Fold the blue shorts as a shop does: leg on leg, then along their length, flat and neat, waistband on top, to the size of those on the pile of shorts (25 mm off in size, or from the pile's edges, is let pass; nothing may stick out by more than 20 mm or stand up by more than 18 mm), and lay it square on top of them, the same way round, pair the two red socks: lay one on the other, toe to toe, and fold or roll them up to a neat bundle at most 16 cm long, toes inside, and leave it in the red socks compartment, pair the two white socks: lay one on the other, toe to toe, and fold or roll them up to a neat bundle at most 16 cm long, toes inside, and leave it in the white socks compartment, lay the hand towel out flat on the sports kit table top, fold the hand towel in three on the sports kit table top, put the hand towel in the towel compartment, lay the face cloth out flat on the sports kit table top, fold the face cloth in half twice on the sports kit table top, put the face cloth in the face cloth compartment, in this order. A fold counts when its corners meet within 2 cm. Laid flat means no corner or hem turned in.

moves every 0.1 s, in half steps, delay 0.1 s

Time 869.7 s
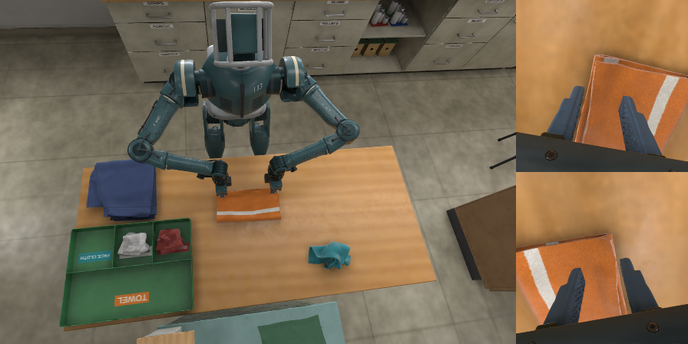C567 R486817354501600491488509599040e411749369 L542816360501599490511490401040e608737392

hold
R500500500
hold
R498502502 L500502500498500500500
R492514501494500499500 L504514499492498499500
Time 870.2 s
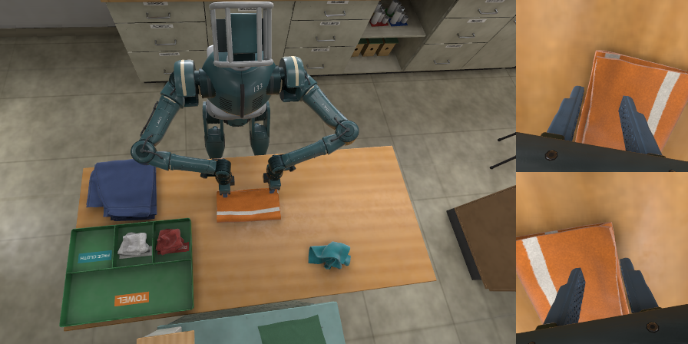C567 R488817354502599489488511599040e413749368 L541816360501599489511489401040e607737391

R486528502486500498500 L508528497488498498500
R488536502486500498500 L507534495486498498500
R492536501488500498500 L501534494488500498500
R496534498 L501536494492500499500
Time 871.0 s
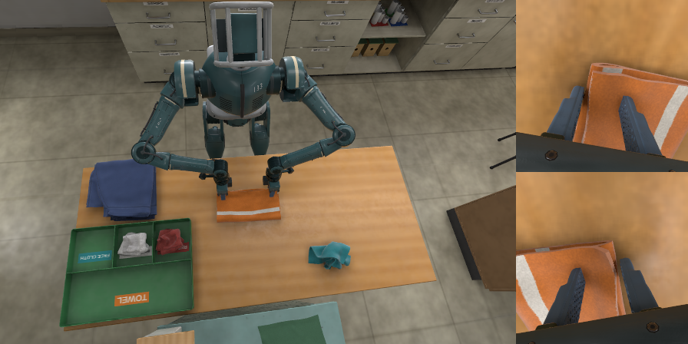C567 R486828354503598480488521597040e411754371 L542827358503598478512478403040e606742391

hold
hold
R500502500 L500502500
R500506498 L500504498
R500506498 L500506498
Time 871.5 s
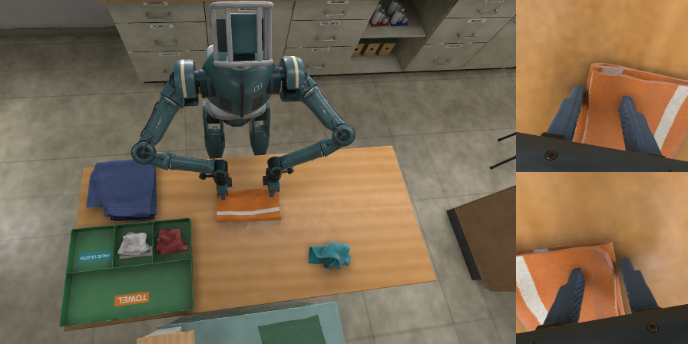C567 R486828354503598480488521597040e411755371 L542827358503598478512478403040e606743391

R500506498 L500506498
R500506498 L502506500
R500506498 L502506500
R500506498
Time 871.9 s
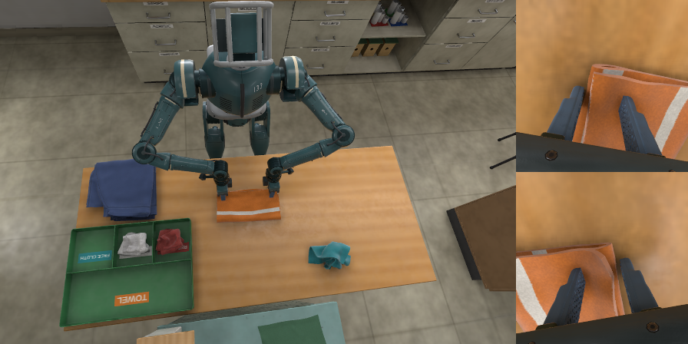C567 R486829354503598480488521597040e411755371 L542828358503598478512478403040e606743391

L500504498
L500504498
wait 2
R501504496498500500460 L501504496500500500490
R501504490 L501504490500500500490
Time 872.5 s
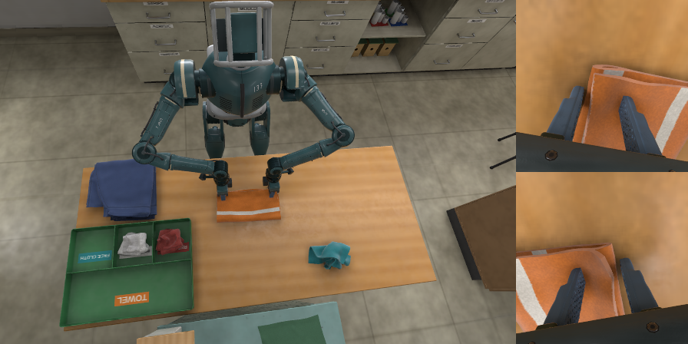C567 R486829353503598480488521597040e411755371 L542828358503598478512478403040e606743391

R502504486 L502504484500500500490
R502504486 L502504482
R502504488 L502502482
R502506488 L502502484500500500490
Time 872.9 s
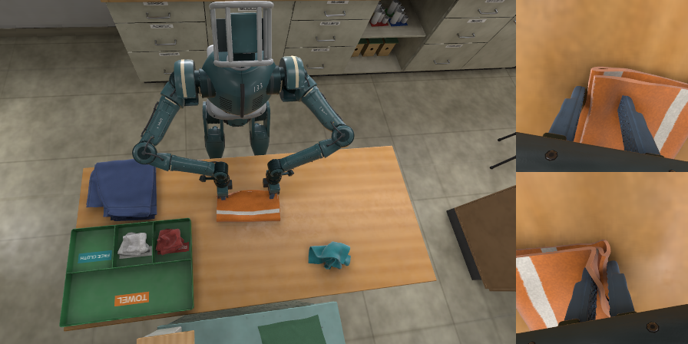C567 R486829351503598478488522597010e412755370 L542828356503598478512478403033e605743391

R501506490502500500500 L501504490500500500490
R499504494 L501504494500500500490
L500504498500500500490
R498506498 L502504500502500500490
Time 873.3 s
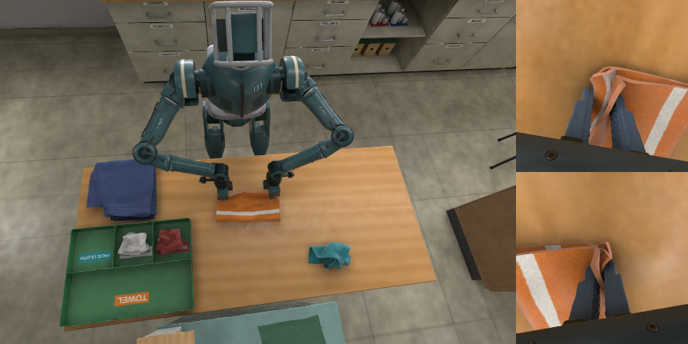C567 R486828349503598479488521597007e412755370 L542828354503598478512478403016e605743390

L502506500502500500492
L502506500502500500493
L502506500500500500494
L502506500500498498495
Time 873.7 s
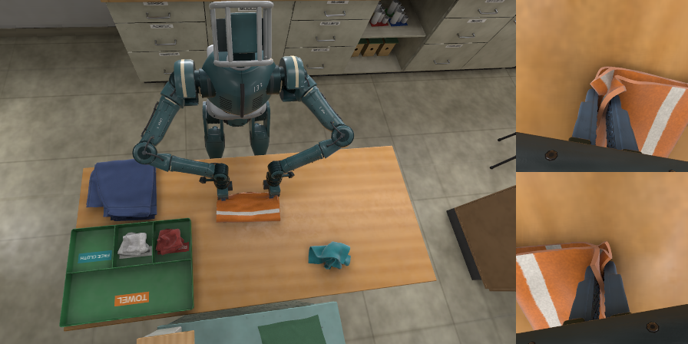C567 R486828349503598479488521597007e412755370 L542828354503598478512478403011e605743390

L502508500502498498495
hold
L502506500502500500500
hold
hold
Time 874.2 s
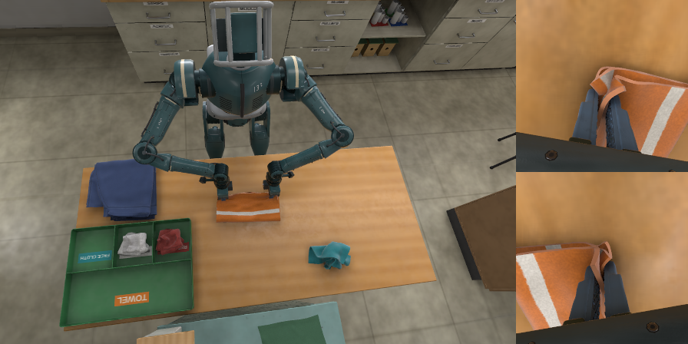C567 R486828349503598479488521597007e412755370 L542828354503597478512478403011e605743390

R499496496498500500500 L502494500500500500500
R499484494496500499500 L502480498498500500500
R501472490494500499500 L503466494496500499500
R500462488494500499500 L503458490494500499500
R500456484492500499500 L504454486492500499500
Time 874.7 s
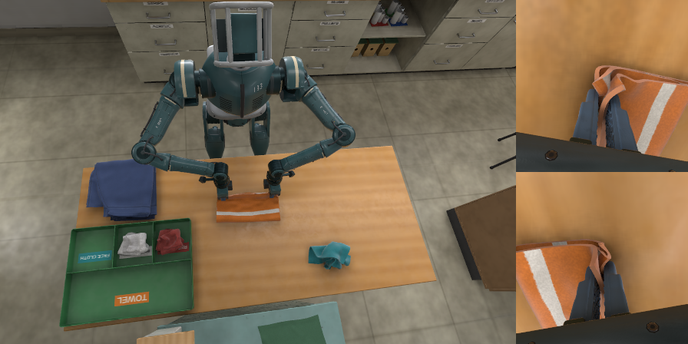C567 R486825348504597477488524596007e411753370 L543824353503597476511476404010e606741391

R498458482490500501500 L502456482490500499500
R499460478490502501500 L503460478490498497500
R501462474490502499500 L503462474490498497500
R504464468490500499500 L504466468490500499500
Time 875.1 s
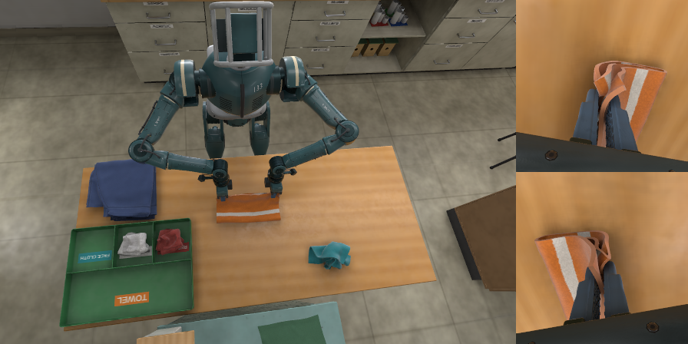C567 R486816344504595470488530595007e410749369 L543815350504595470512470405010e607737392

R504466466490500499500 L506468467490500499500
R506474470492500501500 L506476472490500499500
R505482478494500501500 L504484482
R502490488496500499500 L503492490496500499500
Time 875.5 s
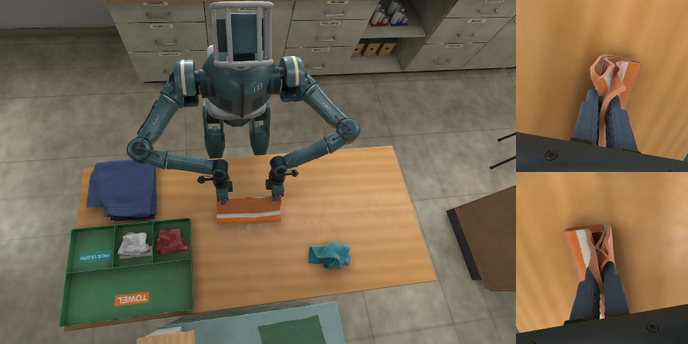C567 R487809338505593465489536593007e411746369 L544808344505593464511464407010e607734392

hold
hold
hold
hold
R501488490496500499500 L501486490496500499500
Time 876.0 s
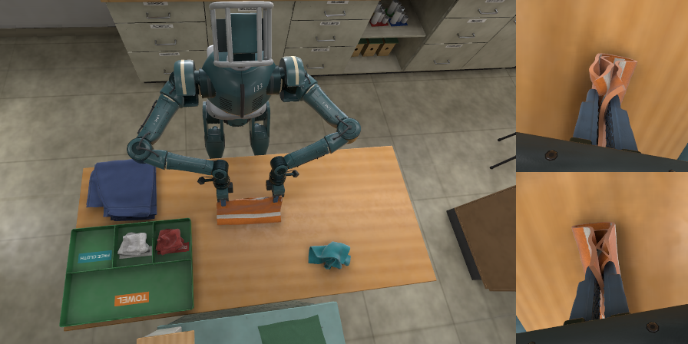C567 R488808337505593463489537592007e411746368 L544807342505593463511463408010e607733392

R503474478492500499500 L505472480492500499500
R502458466488500498500 L506460470488500496500e500474500
R503452462486500500500 L504456466486500496500
R501452458486502500500 L503452462486500498500
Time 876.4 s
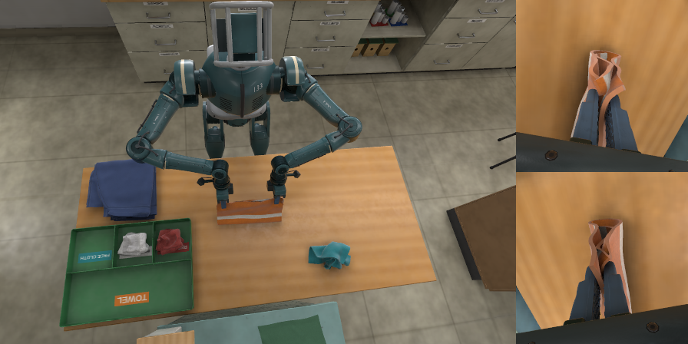C567 R488802331506591458489542590007e411743368 L545801338505591458511458410010e608731392

R502456454486502498500 L505454458486500498500
R502456454486500498500 L506456456486500498500
R501458458486498498500 L505460460486498496500
R497458457486498498500 L499460460486498496500
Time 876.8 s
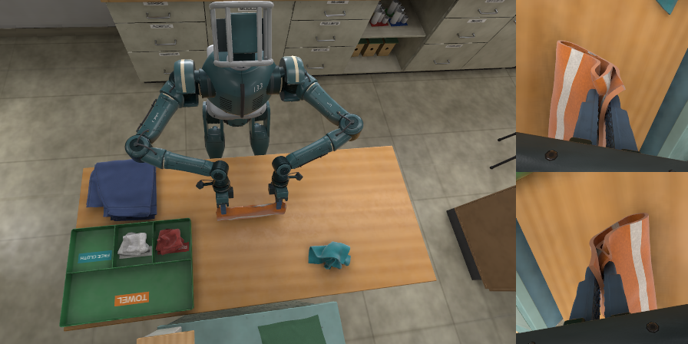C567 R489792322507586450489551586007e412739367 L545792329506586450511450414010e607727392

R492460455486498498500 L493460457486498498500
R488460452486498498500 L487462456486498498500
R484464450488498500500 L483464458486496498500
R480466449488496500500 L479462457486496496500
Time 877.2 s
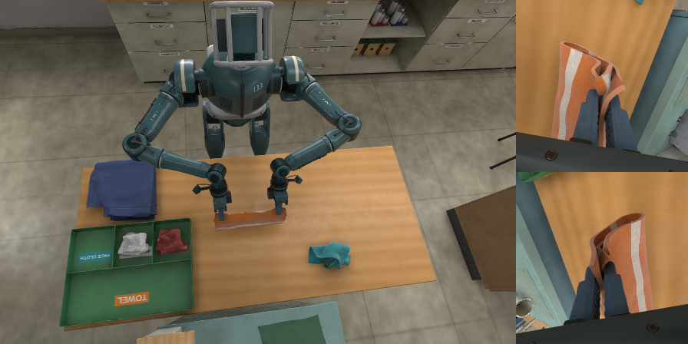C567 R487784313509581443489558581007e411736367 L544784321508581442511442419010e604724389

R478468449486496498500 L479460457486498496500
R480472455488498498500 L481466461488498498500
R481474459490498499500 L482472465490498499500
R484480468490498499500 L485480472492498499500
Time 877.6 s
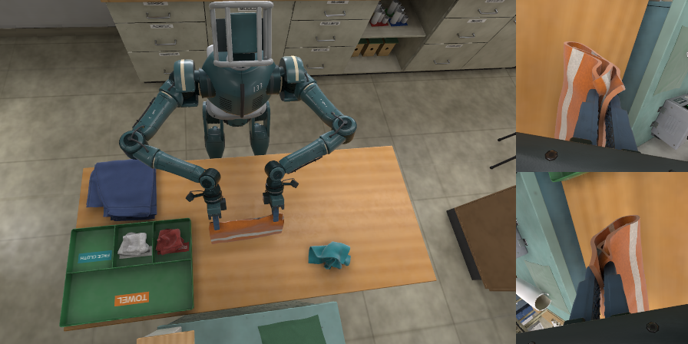C567 R483777303510577437487564576007e408734369 L539776312511576436512435425010e598722386

R487484474 L488488480492498499500
R492490485496500499500 L493494489e490492497
Re498494500
R498500500
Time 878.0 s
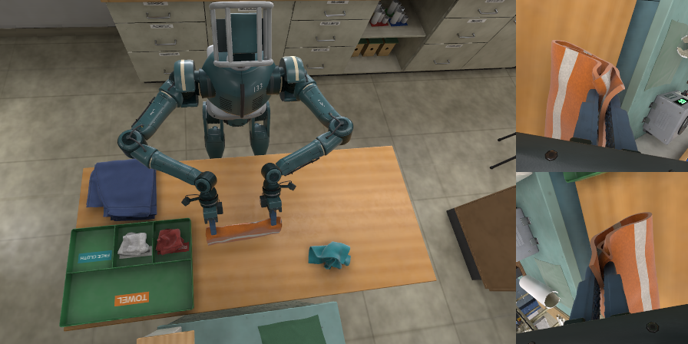C567 R481775298512574434487567573007e407734369 L537774308512574433512432427010e594721384

hold
hold
hold
hold
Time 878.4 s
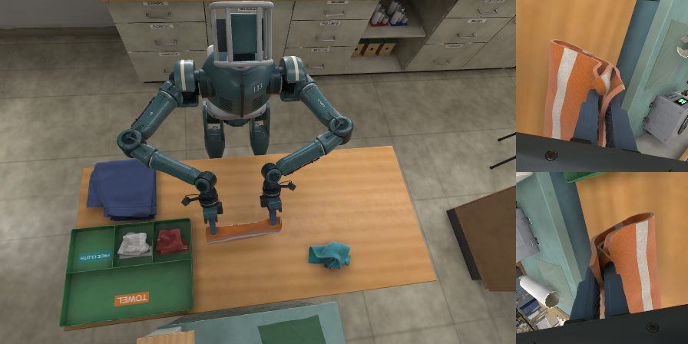C567 R481775298512574434487567573007e407733369 L537774308512574434512433427010e594720384

hold
hold
hold
hold
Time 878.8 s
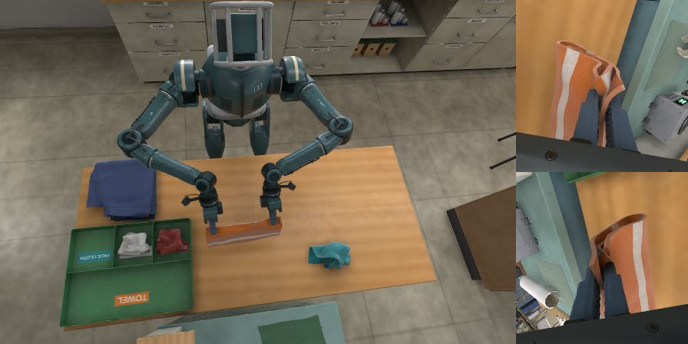C567 R481775298512574434487567573007e407733369 L537774309512574434512433427010e594720384

hold
hold
hold
hold
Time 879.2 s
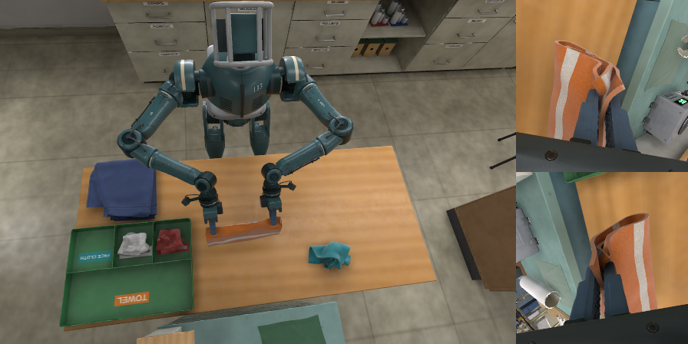C567 R481775298512574434487567573007e407733369 L537774309512574434512433427010e594720384

hold
hold
hold
hold
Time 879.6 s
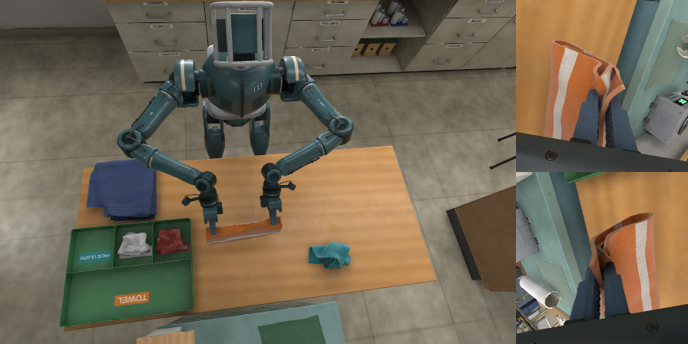C567 R481775298512574434487567573007e407733369 L537774309512574434512433427010e594720384

hold
hold
hold
B499498500
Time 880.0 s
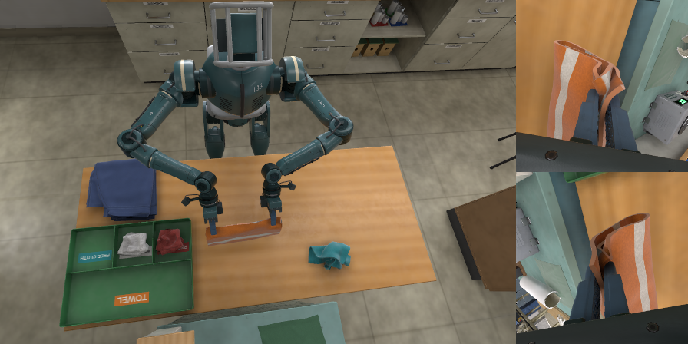C567 R481775298512574434487567573007e407733369 L537774309512574434512433427010e594720384

B500496500
B500493499
B500490499
B500487499
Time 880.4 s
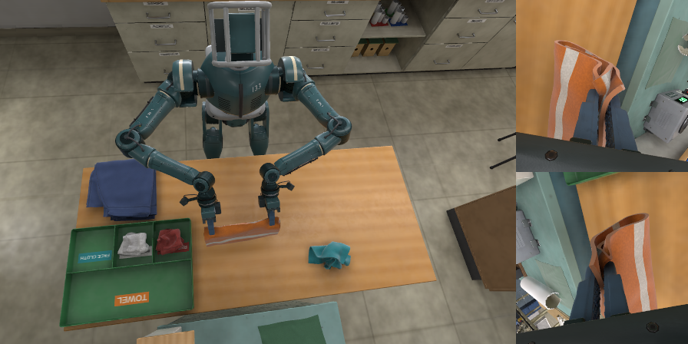C567 R479775298512574434487567573007e405733369 L535774308512574434512433427010e592720384

B501484499
B501481499
B501478499
B501476499
